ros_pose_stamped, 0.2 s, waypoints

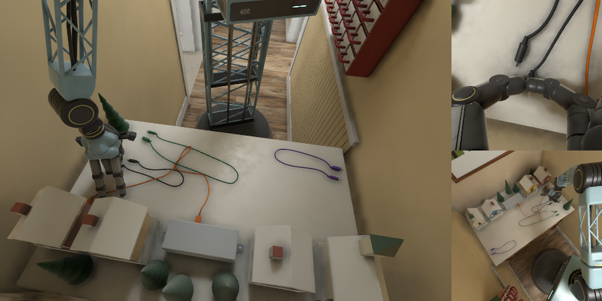R 478 -580 20, 0 0 -100, 99 -13 0, 0, tips 0 -13 158, 30 121 161, 0 7 159, -30 122 159. Base. Camera 923 -321 676, -52 15 -84, 24 97 2
pose: {position: {x: 0.4775, y: -0.5802, z: 0.0196}, orientation: {x: 0.751, y: 0.661, z: 0.000, w: 0.001}}
gripper: {position: 0.0000}
thumb: {thumb_x: 0.0000, thumb_y: -0.0125, thumb_z: 0.1581}
index: {index_x: 0.0303, index_y: 0.1206, index_z: 0.1606}
middle: {middle_x: 0.0000, middle_y: 0.0073, middle_z: 0.1594}
ring: {ring_x: -0.0303, ring_y: 0.1224, ring_z: 0.1591}
base: {forward: 0.0000, left: 0.0000, turn_left: 0.000}

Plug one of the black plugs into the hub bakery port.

pose: {position: {x: 0.4775, y: -0.5802, z: 0.0176}, orientation: {x: 0.751, y: 0.661, z: 0.004, w: 0.000}}
gripper: {position: 0.0007}
thumb: {thumb_x: 0.0000, thumb_y: -0.0118, thumb_z: 0.1578}
index: {index_x: 0.0303, index_y: 0.1208, index_z: 0.1602}
middle: {middle_x: 0.0000, middle_y: 0.0064, middle_z: 0.1599}
ring: {ring_x: -0.0303, ring_y: 0.1219, ring_z: 0.1597}
base: {forward: 0.0004, left: 0.0000, turn_left: 0.000}
